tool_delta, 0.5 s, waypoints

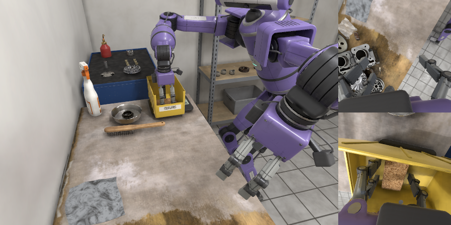R -35 539 973, 0 100 0, -21 0 98, 84. L 155 361 349, -30 93 23, 60 0 80, 128. Camera 592, -2 53 85, 100 3 0

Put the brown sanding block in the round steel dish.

R500500500500500500462 L500500500500500500500
